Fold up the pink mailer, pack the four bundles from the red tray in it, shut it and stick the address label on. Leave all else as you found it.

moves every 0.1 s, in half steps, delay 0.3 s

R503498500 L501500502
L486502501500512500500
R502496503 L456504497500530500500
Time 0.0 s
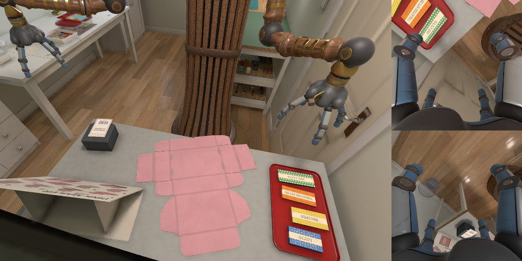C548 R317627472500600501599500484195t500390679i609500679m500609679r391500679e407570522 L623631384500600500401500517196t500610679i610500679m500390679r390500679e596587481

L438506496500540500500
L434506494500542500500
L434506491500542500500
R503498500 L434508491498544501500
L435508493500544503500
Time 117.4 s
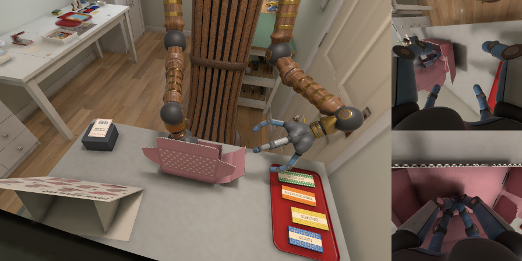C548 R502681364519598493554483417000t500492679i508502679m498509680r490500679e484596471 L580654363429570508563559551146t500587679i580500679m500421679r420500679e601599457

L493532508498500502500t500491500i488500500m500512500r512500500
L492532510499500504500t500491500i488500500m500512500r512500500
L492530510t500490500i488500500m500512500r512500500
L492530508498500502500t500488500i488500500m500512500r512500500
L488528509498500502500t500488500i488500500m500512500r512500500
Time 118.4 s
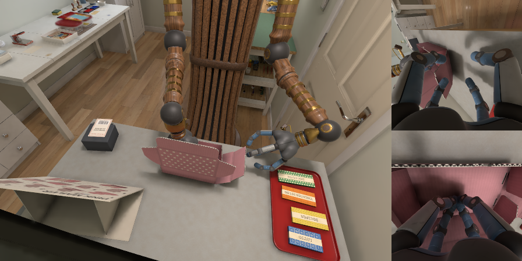C548 R502681364519598493554484417000t500492679i508502679m498509680r490500679e484596471 L572670369424565506559565549079t500554679i545500679m500456679r455500679e599600462

L427482520479492496500t500485494i474500490m500525490r526500490
L425488521474488493500t500480491i467500485m500532485r533500485
L427492520473486489500t500486495i482500491m500518492r518500491e477496593
L432496517477486489500t500510506i521500509m501476510r479500509
L437502512481488488500m501463514
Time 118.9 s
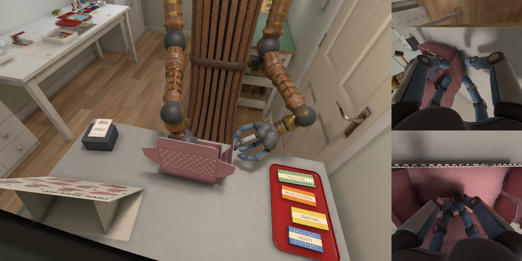C548 R502681364519598493554483417000t500492679i508502679m498509680r490500679e484596471 L553666373428568489560570539034t500532673i521500670m499479670r479500670e595601483

L444512506486488483500i523500509m501462512
L451520502493486475500m502473506
L457524501499490469500t500501500
L467524501507494466500m502494501
L478522501510496463500m501501500r500498499
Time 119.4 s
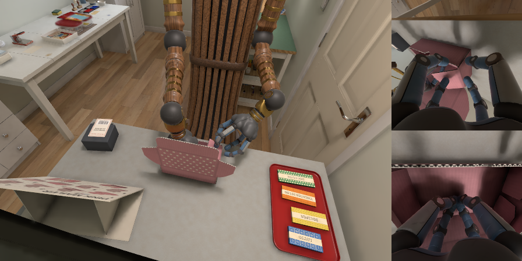C548 R502681364519598493554483417000t500493679i508502679m498509680r490500679e484596471 L538667375441576471567565536076t500542679i541500679m499447681r459500679e591599497

L484524499512496463500m500506499r503496499
L489524498515494464500t500497499i496500499m500510497r508497498
L496520499518494468500t500494498i492500497m499515495r513497496
L498514498512496479500
Lr511497497
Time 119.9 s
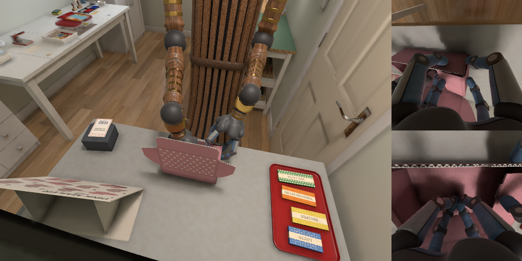C548 R502681364519598493554483417000t500493679i508502679m498509680r490500679e484596471 L534673375470592475581538545078t500542679i541500679m501444681r454503680e591600489

Lt500498499i495500499r511497497
Lt500497499i494500499m499507499r513498497
L500508502t500496499i493500498m499508498r514498496
L502512502505500497500i492499497m499508498r515498496
L504518501507498494500t500496499i491499497m500509498r516498495
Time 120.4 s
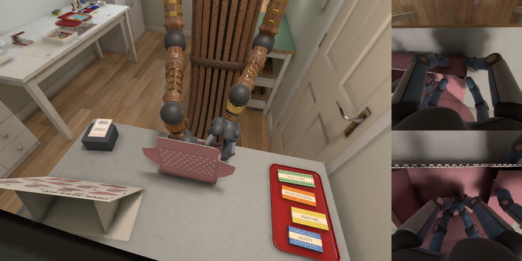C548 R502681364519598493554483417000t500493679i508502679m498509680r490500679e484596471 L534674375479595479583529548066t500537677i537501677m501452678r456503679e591601484

L506518501505498493500t500496499i491499497m500508498r516498495
L506518501505500493500t500496498i491499497m500508498
L506514501507500494500m499510496r513497495
L508512500507500494500t500498498i492499496m499510496r512497495
L510510498505500493500t500498499i492499496m499510496r512497495
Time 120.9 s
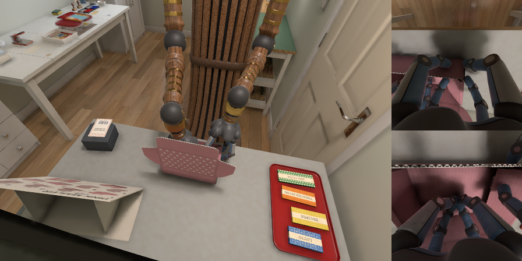C548 R502681364519598493554483417000t500493679i508502679m498509680r490500679e484596471 L535676375483597481583524550054t500532676i532501676m501458677r464503677e591601482

L510508498505498493500t500498499i492499496m499508497r511498495
L508506500503498495500t500495499i489499496m499511497r513499496
Ri457498464 L506502501501500496500t500494499i488499496m499511497r512499496
L506500499t500494498i487499495m499511496r512499495
Lt500494499i486499495m499511496r513499495
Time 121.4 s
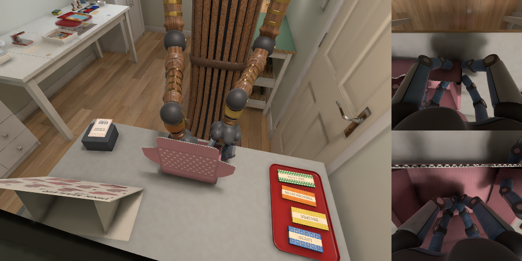C548 R502681364519598493554483417000t500493679i508502679m498509680r490500679e484596471 L537678376488598485584518551042t500528674i528501673m501466674r473501673e591601479

Lt500494499i485499494m499512496r515499494
Lt500495499i485498493m499511496r514499494
Lt500495498i485498492m499510496r514498493
Lt500495497i484497491m498511494r515498492
Lt500494496i484497491m498512493r515497491
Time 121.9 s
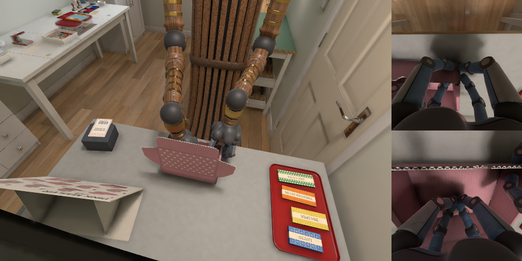C548 R502681364519598493554483417000t500493679i508502680m498509680r490500679e484596471 L538678376489598485584517551027t500520673i522502674m501474673r478502673e591601479

Lt500494496i484497491m498513493r516497491
Lt500493496i484497490m497514492r517497490
Li484497490m497515492r518497489
Lt500493496i482497489m498516491r518498489
Lt500492495r519497488
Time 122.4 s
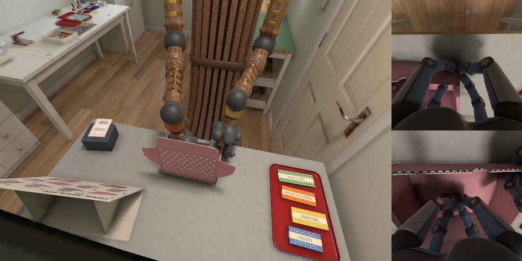C548 R502681364519598493554483417000t500493679i508502680m498509680r490500679e484596471 L538678376489598485584517551025t500519672i520503673m502474673r479502673e591601479

R501526504 Li482497488m498517490r520497488
R502508502 Lt500491495i482497488m497518490r520497487
R506490501499500496500 Lt500491494i481496487m497519489r521497486
R520484496496500480500 Lt500490494i481496487r521496486
R535484490492500463500 Lm495519488
R541492489492500455500 Lt500493495i485496490m495520487r520495486
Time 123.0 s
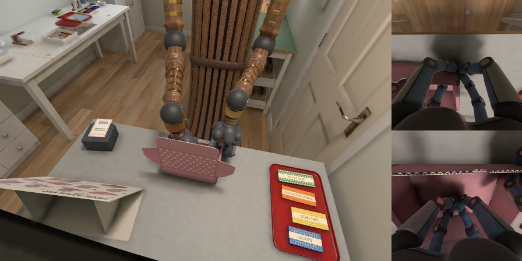C548 R502681363520598493554483417000t500492680i508501680m498509680r490499679e484597471 L538678375489598485584517551022t500517671i514504670m504476672r482504672e591601479

R543498489492498453500 Lm495521487
R542502487490498453500
R546506486490500453500 Lt500494496m494520488
R546510486490500453500
R545512488489500457500
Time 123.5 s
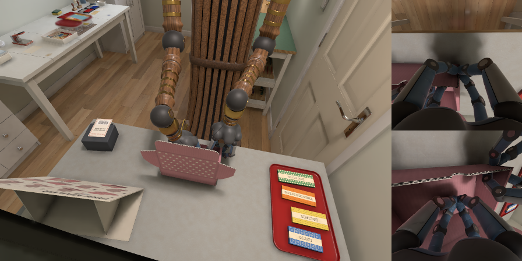C548 R513678360552585488545461419000t500491680i508501680m498509680r490499679e482596470 L538678375489598485584517551017t500514669i511503668m506477671r484505671e591601479

R531516491492500473500
R518520498497500488500
R507516503
R505516505
hold
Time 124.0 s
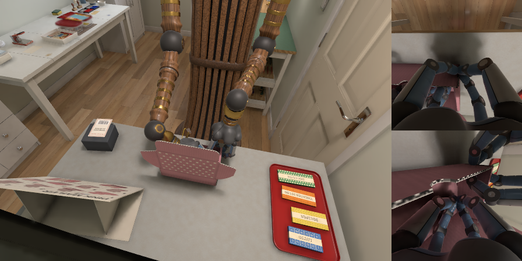C548 R524681356577562483529443423000t500492680i508501680m499509680r490499679e481593462 L538678375489598485584517551016t500514669i511503668m506478671r484505671e591601479

hold
L499496504497498503500t500495497i487497491m496518489r519496487
L501496506493498506500t500501501i496497497m496511495r510496494
L502494508493498508500t500512506i512497506m496497503r494496503
L504488507493498508500t500519509i522497510m496489507r483496507
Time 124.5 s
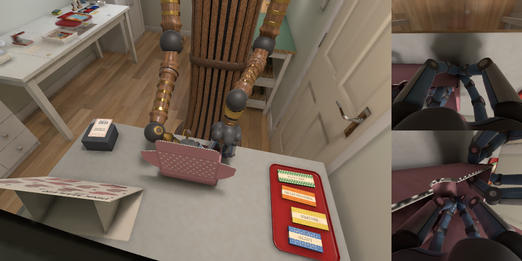C548 R524681356577561483528443423000t500492680i509501680m499509680r490500678e481593462 L538678375489598484584518551016t500514669i511503668m505478671r484505671e591601480

L503470505495498507500t500517508i522499510m496487507r482496508
L502450502500500508500m496489506r484496506
L503438497505502513500m498496502r494498502
L508436492512504516500r500499500
L517444482517504521500m500501499
